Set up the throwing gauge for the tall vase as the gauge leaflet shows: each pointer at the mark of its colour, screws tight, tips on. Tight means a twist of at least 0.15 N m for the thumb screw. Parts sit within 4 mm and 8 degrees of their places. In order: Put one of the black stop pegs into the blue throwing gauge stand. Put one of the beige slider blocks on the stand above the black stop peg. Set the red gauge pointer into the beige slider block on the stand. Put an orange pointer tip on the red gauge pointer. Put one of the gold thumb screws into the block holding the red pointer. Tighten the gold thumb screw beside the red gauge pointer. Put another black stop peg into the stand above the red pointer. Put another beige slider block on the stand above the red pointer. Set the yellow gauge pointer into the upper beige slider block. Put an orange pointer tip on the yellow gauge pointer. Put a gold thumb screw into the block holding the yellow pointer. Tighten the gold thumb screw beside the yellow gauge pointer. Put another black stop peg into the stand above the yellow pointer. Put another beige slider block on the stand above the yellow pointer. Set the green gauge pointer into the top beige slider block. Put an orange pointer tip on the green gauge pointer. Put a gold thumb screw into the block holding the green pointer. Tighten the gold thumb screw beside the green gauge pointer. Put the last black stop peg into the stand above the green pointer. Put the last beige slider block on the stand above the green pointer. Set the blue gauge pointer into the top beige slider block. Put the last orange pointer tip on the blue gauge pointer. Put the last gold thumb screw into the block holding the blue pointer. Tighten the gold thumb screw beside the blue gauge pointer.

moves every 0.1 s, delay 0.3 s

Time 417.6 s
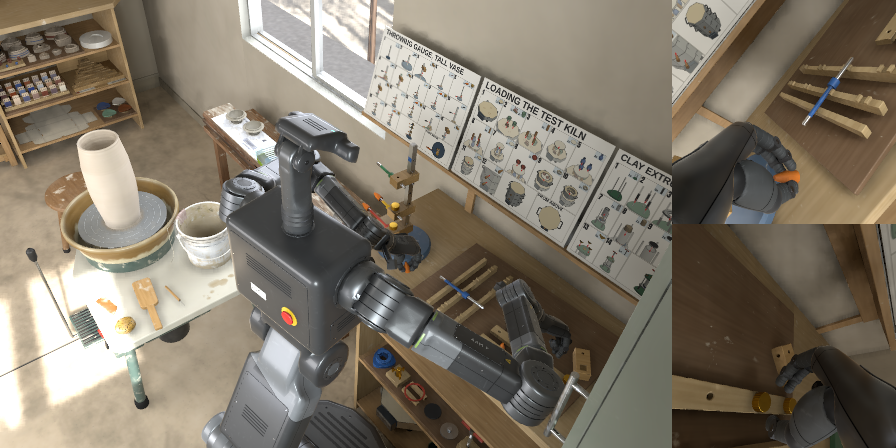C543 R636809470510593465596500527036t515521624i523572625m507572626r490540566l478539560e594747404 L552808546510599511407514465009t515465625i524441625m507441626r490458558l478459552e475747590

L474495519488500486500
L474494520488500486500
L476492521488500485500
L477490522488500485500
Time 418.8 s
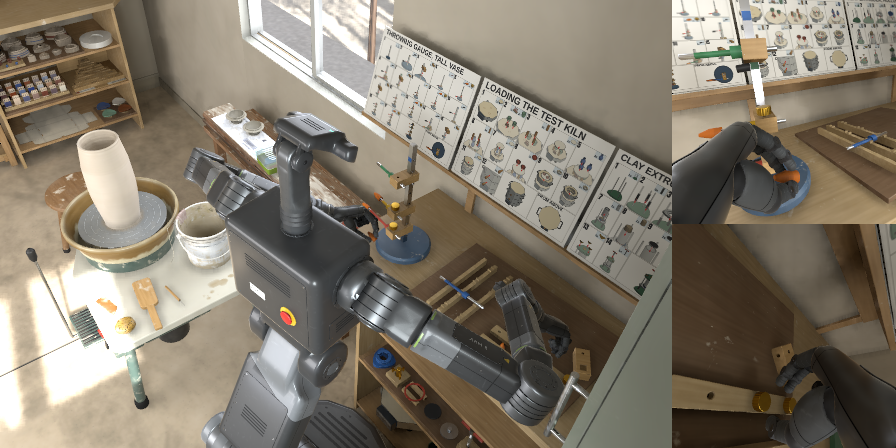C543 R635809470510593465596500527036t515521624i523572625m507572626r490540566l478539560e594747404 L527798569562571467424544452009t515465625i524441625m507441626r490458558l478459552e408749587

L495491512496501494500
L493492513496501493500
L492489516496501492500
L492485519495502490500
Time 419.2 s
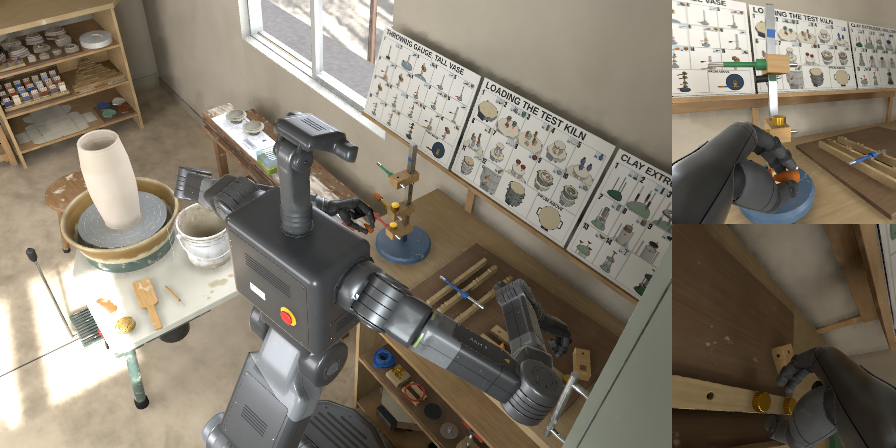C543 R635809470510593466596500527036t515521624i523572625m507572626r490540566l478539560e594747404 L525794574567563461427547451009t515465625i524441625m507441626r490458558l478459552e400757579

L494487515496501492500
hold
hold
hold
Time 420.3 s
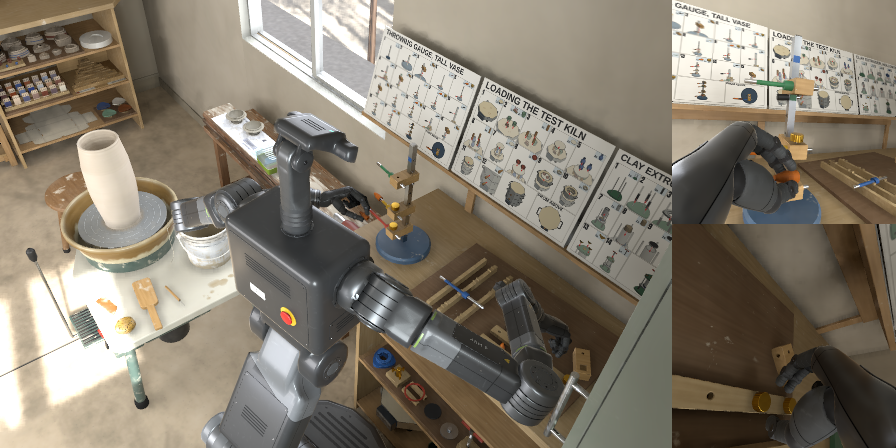C543 R635809470510593465596500527036t515521624i523572625m507572626r490540566l478539560e594747404 L522788581574551456433553448009t515465625i524441625m507441626r490458558l478459552e398773564

hold
R499507500
R498515500 Lt501491497m499506497
R498518500501500500500
R500515500502500500500t500503500i500498500m500497499
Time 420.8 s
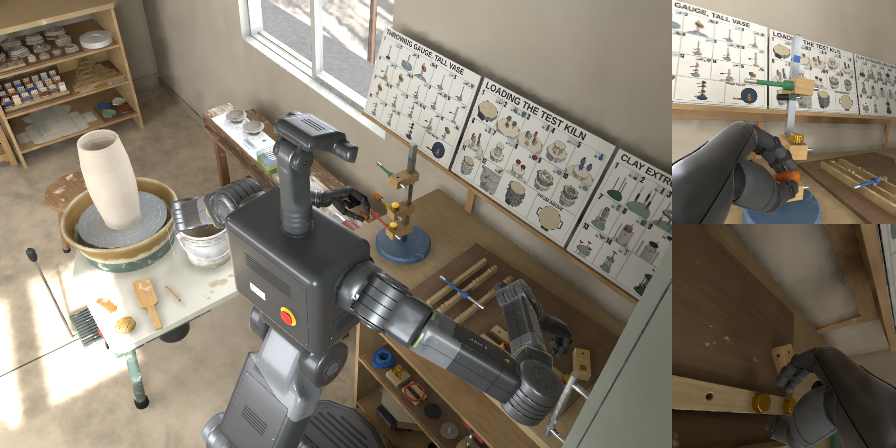C543 R636809470510593465596500527036t515521624i523572625m507572626r490540566l478539560e594747404 L522788581574551456433553448009t515465625i524441625m507441626r490458558l478459552e398773564

R500510500t500505500i500496500m500494499
Rm500495500 Lt500492498i499503499m500504498
Rt500504500i500496500m500496500 Lt500493499i499502500r500500501
R500499500499500500500t500503500i500496500m500496500 Ll500501501
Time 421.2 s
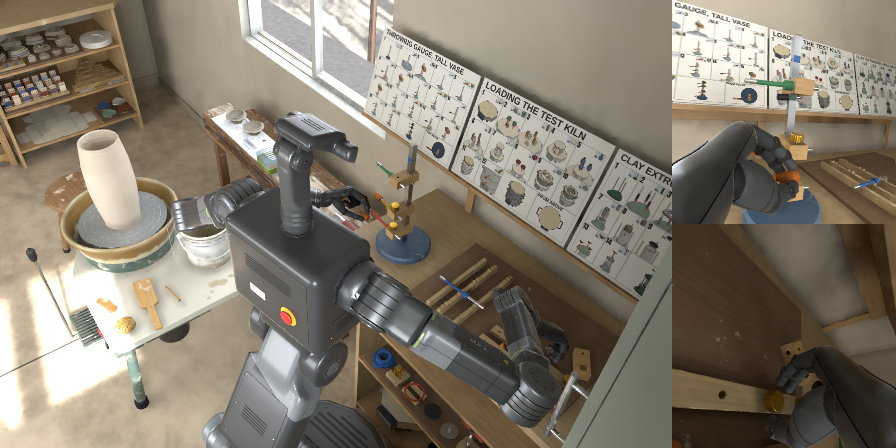C543 R635815470510594466596500527036t515521624i523572625m507572625r490540566l478539560e593749404 L522788581574551456433553448009t516465625i524441625m506441625r490458558l478459552e398773564

Rt500503500i500496500m500495500
Rt500503500i500496500m500496500 Lr500500501
Rt500499500i500496500m499500500
R500499501499500500500i500496500
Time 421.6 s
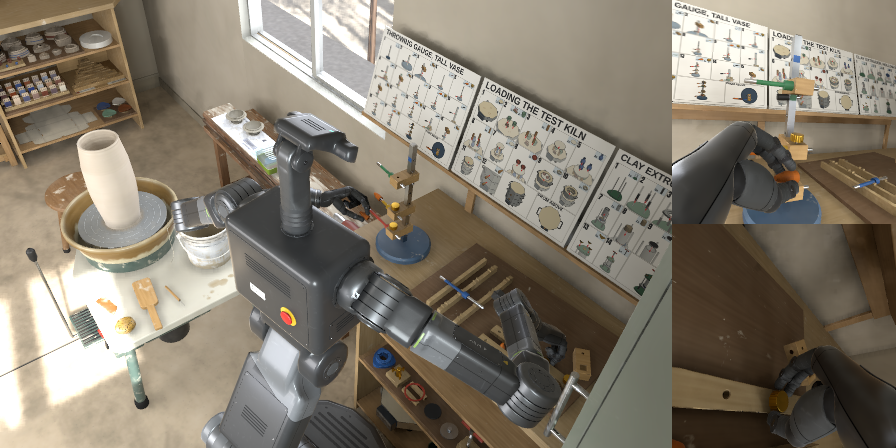C543 R635817470510594467596500527024t515527624i523567625m507565625r490540566l478539560e593749404 L522788581574551456433553448009t516465625i524441626m506441625r490458558l478459553e398773564

R499496501t500505499i500499500m500498499
R499492500t501511497i499497498m500494498r500500498l501501498
R500487500t501510498r500500497
R500484500t501510497i499495498r500500497l501501497
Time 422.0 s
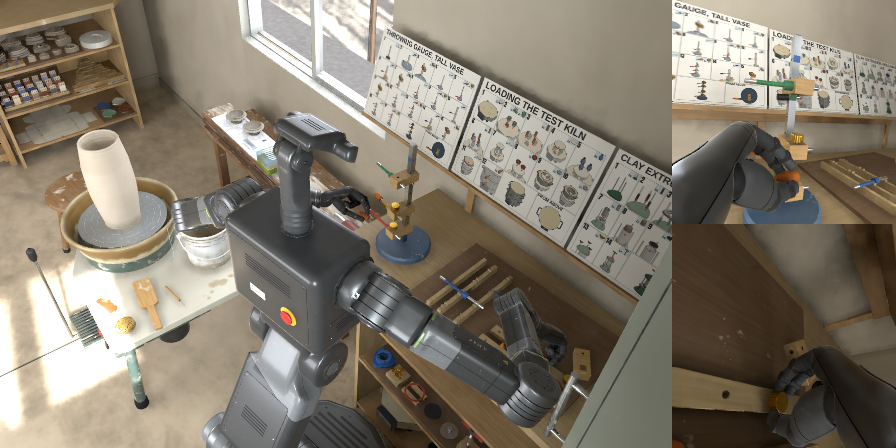C543 R635817470510593466596500527022t515526624i524563625m506563625r490540566l478539560e593750405 L522788581574551456433553448009t516465625i524441626m506441625r490458559l478460553e398773564

R500480500t500510498m500495498r500500497
R500479500r500500497l501500498e502490497
R500484500r500500497l500500498e502491499
Rr500500497l500500498
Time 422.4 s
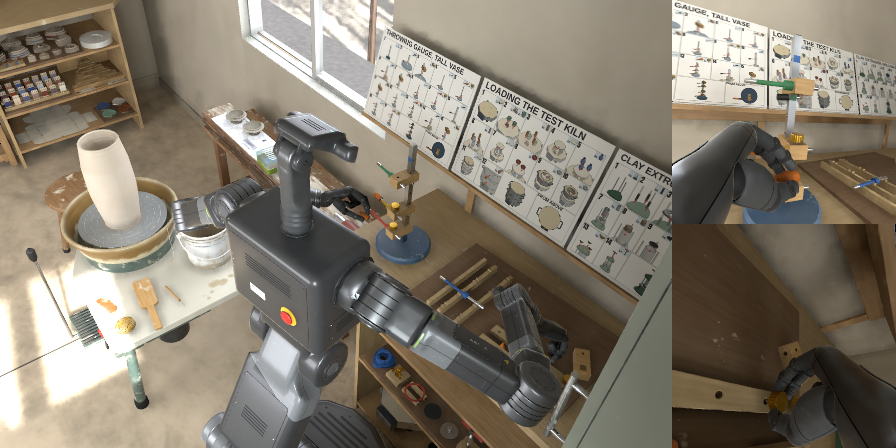C543 R635813470510593465596500527019t515529624i523564625m506562625r490540564l479540558e593748404 L522788581574551456433553448009t516465625i524441626m506441625r490458559l478460553e398773564

hold
Rm500494498r500501497l500501498 Lt499493498m500503499l501500501
hold
R496496506500497500500
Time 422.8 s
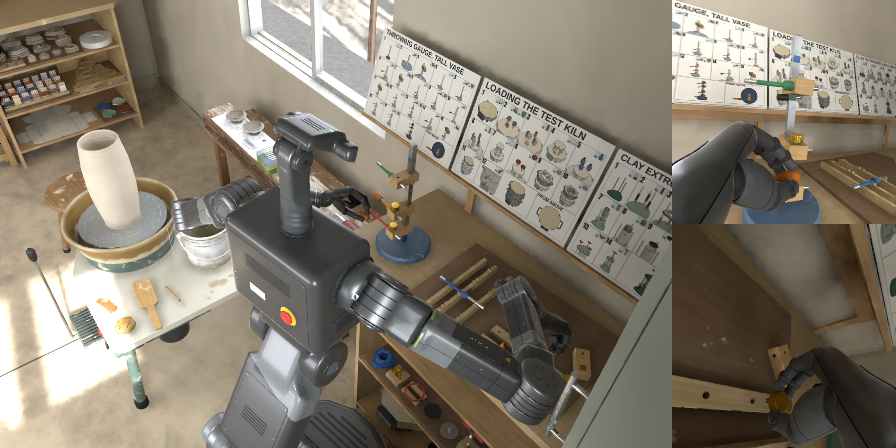C543 R635807470510593465596500527019t515529624i523563625m506562625r490540560l479540555e594745403 L522788581574551456433553448009t516465625i524441626m506441625r490458559l478460553e398773564

R491490517500492500500r500501499l500501498
R484483527500487501500
R479480533500483502500
R476478534500481502500t501511497r499501499
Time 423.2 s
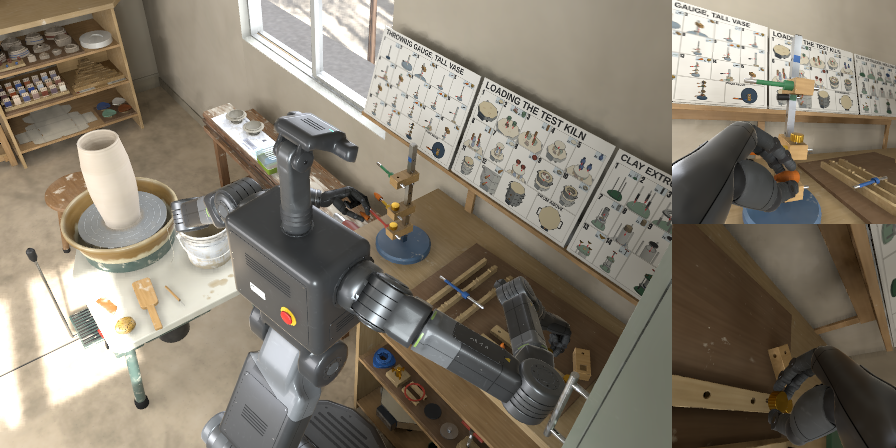C543 R635807471510593465596500529019t515529624i523563625m507562625r490541557l478541553e594745403 L522788581574551456433553448009t515465625i524441626m506441626r490458559l479460554e398773564

R475477533500481502500
R474476532500481502500
R472477531500481502500
R471478530499480502500
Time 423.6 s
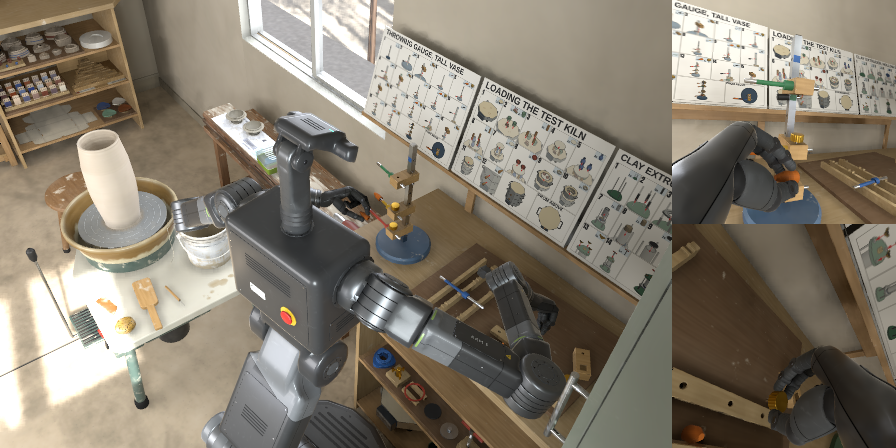C543 R627799483515594468587502549019t515529624i523563625m507562625r490542556l478542551e596746407 L522788581574551456433553448009t515465625i524441626m506441626r490458559l479460554e398773564

R470477529499480502500e507498518
R470478528499481501500e508496519
R469477527499481501500e507499521
R469477526499481501500e506500522
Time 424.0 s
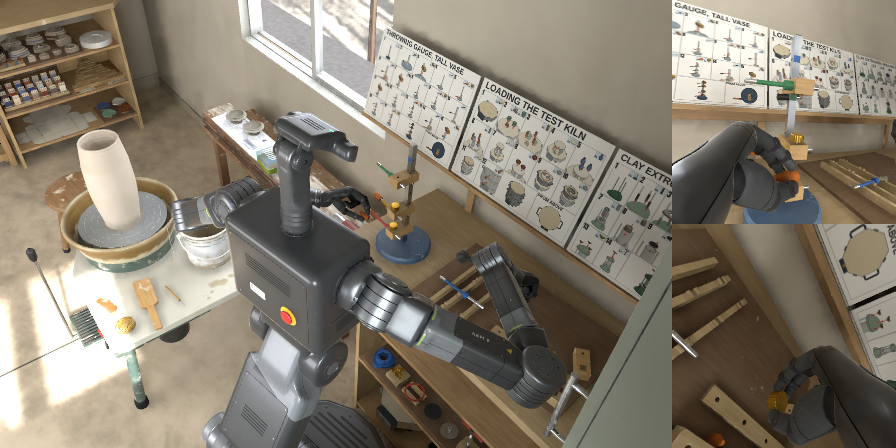C543 R617790496521594473570505571018t515529624i523563625m507562625r490543556l478542551e598747414 L522788581574551456433553448009t515465625i524441626m506441626r490458559l479460554e398773564

R469478525499480501500
R468478525499480501500
R468478525500481501500
R468477525500481501500
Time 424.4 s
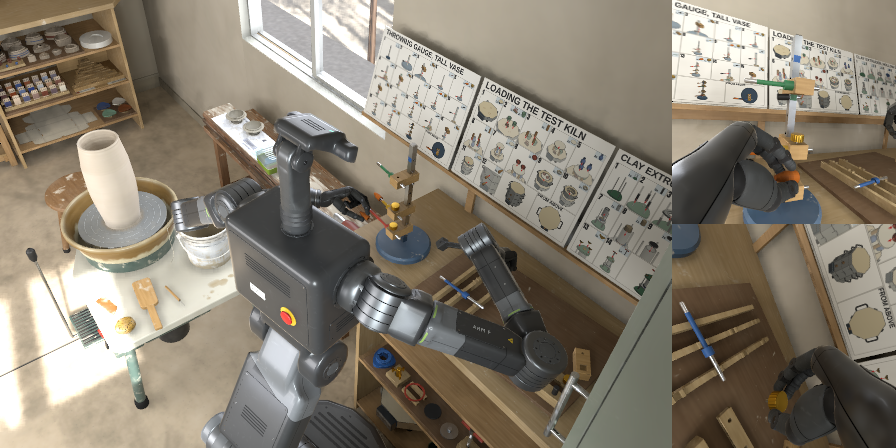C543 R606782507526594477551506586018t515529624i523563625m507562625r490543556l478542551e601746422 L522788581574551456433553448009t515465625i524441626m506441626r490458559l479460554e398773564

R467477524500480501500
R468478524499480500500
R469479523500481500500
R469478523500481500500t500510497i500496499r500501500
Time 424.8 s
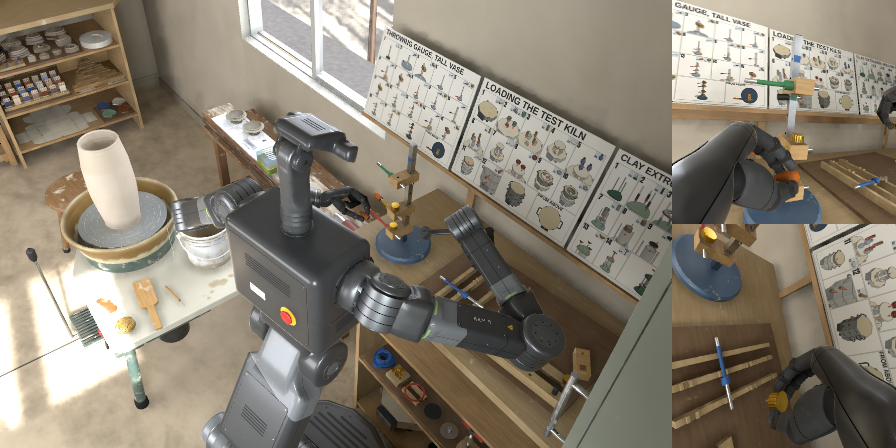C543 R592772519531594485522508597018t515529624i523563625m507562625r490543556l478542551e603746434 L522788581574551456433553448009t515465625i524441626m506441626r490458559l479460554e398773564

R469478524500481500500
R470478525500480500500
R470479525501480500500
R471479526501481500500t500511497m499493497
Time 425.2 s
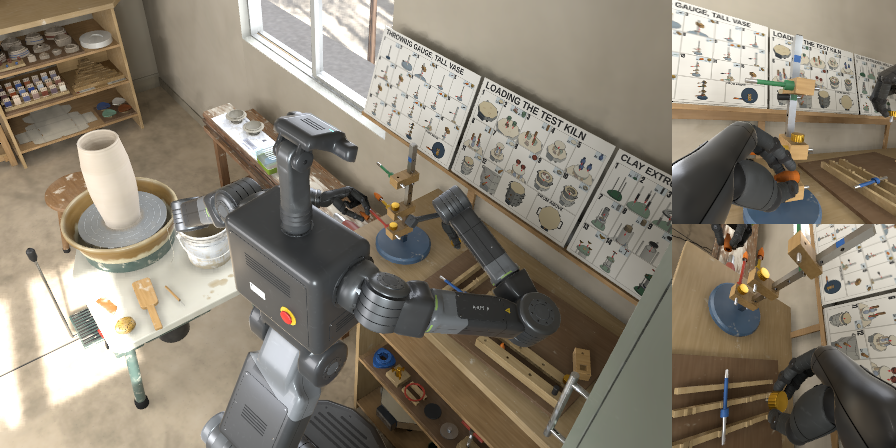C543 R579763529535594494494508599018t515529624i524563625m507562625r490543556l478542551e603744447 L522788581574551456433553448009t515465625i524441626m506441626r490458559l479460554e398773564

R472479526501481500500t500513497i499495499
R474479528501481501500t500511497i499496499
R476479529502481501500t501513497i499495499
R477480530502480501500t501514496i499494499m500492497
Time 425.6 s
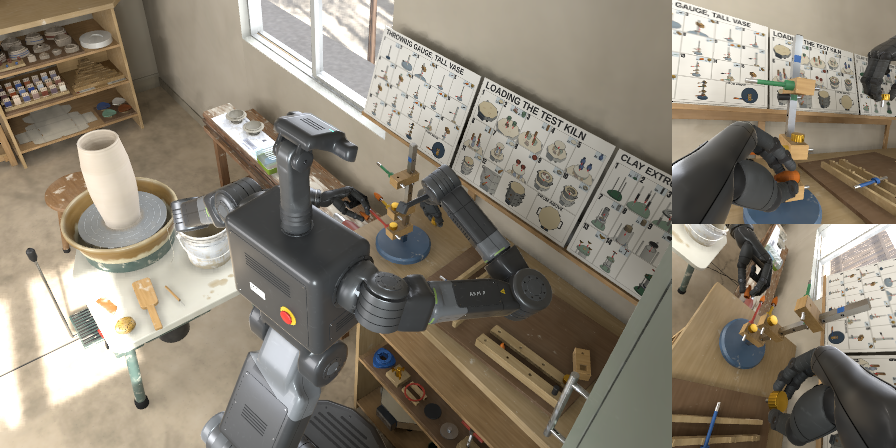C543 R566755541535593504467508594018t515529624i524563625m506562625r490543556l478542551e602740461 L522788581574551456433553448009t515465625i524441626m506441626r490458559l479460554e398773564

R478480531502480501500t501515495i499493498m500491496 Lt498493497i499504498
R480481533502481501500
R483483534502481501500
R485486535502481501500 Lt500492498i500502500
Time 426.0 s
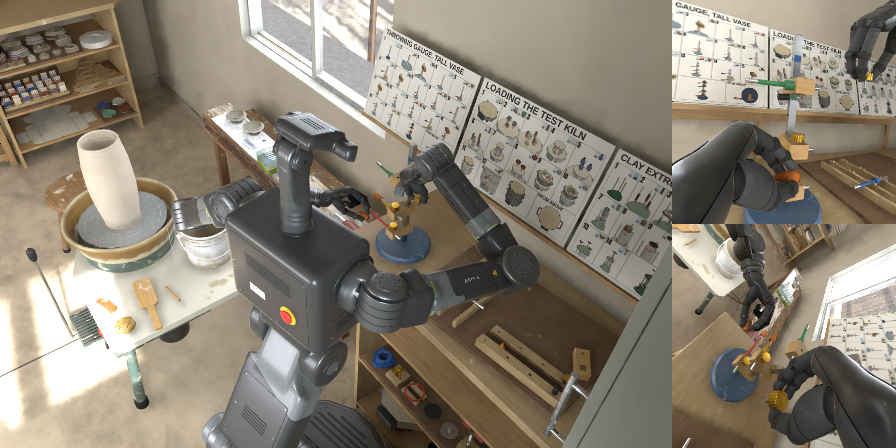C543 R556747554532594515442507581018t515530624i524563625m506562625r490543556l478542551e597736475 L522788581574551456433553448009t515465625i524441626m506441626r490458559l479460554e398773564

R488489536502481502500
R492495533502482502500
R496504526502483502500
R498511516501488501500
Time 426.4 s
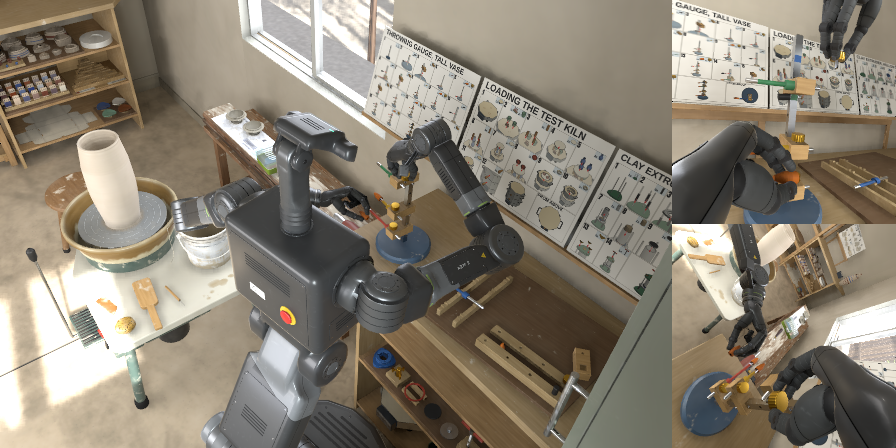C543 R549741567526594523424505565018t515530624i524563625m506562625r490543556l478542551e591732487 L522788581574551456433553448009t514465625i523442625m506441626r490458559l479460554e398773564

R500516507501494500500 Lt502492498i499503499
R501513500
Ll500500499
R500500498 Lt500493498
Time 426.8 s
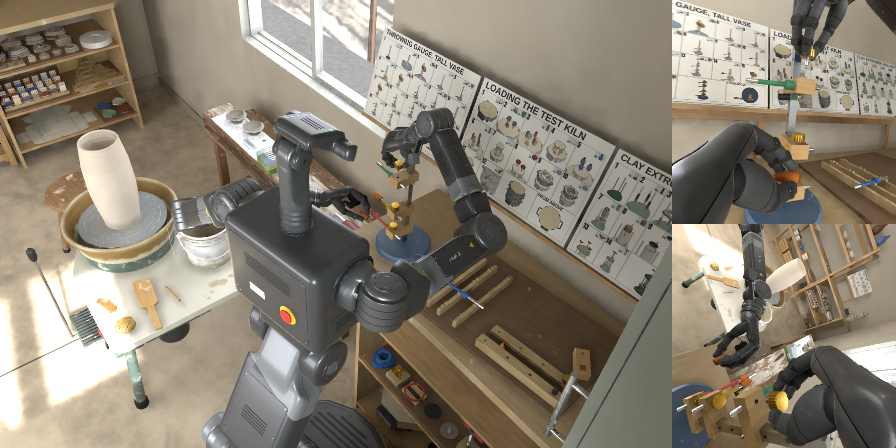C543 R545741581516594530410502543018t515530624i524563625m506562625r490543556l478542551e584732495 L522788581574551456433553448009t514465625i524441626m506440626r490458559l479460554e398773565

hold
hold
hold
R500499498
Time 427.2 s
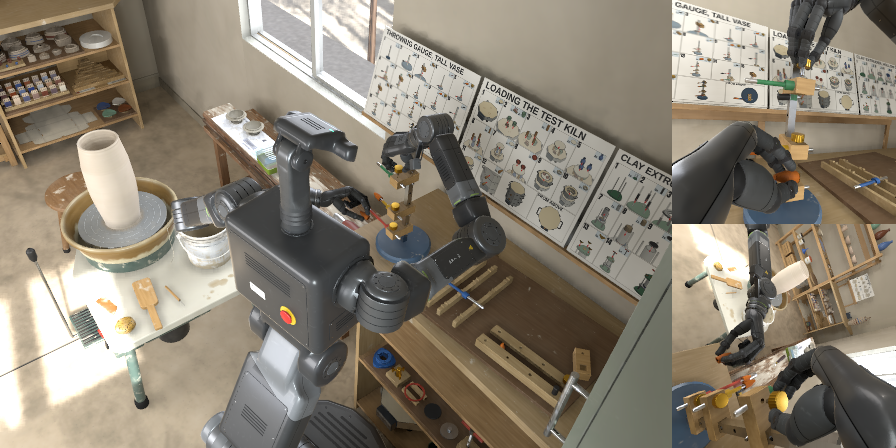C543 R546745581516594531409502542018t515530624i524563625m506562625r490543556l478542551e584734495 L522788581574551456433553448009t515465625i524441626m506440626r490458559l478460554e398773565

R500498496
hold
hold
hold
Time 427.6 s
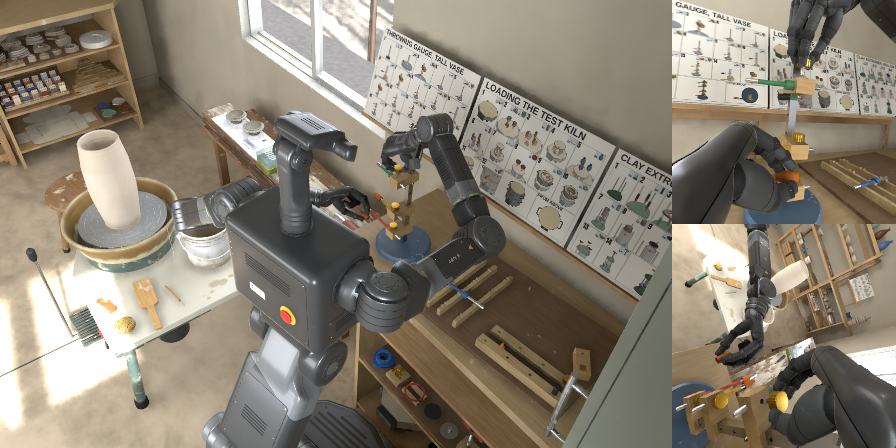C543 R545745582516594531409502542018t515530624i524563625m506562625r490543556l478542551e584734495 L522788581574551456433553448009t515465625i524441626m506440626r490458559l478460553e398773565

R501501498499500501500
R502502498
R501503498
R501502498
R500502498
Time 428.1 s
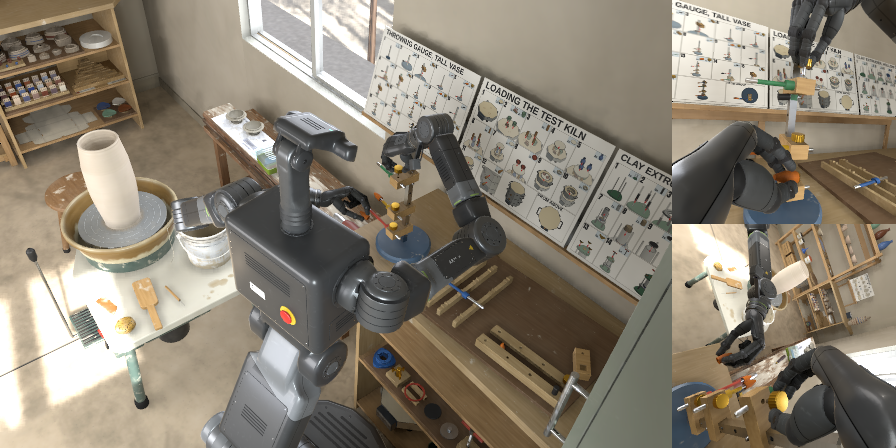C543 R546745581516594531409502542018t515530624i524563625m506562625r490543556l478542551e584734495 L522788581574551456433553448009t515465625i524441626m506440626r490458559l478460553e398773565

R500501498
R500501499
R500501499
R500502498
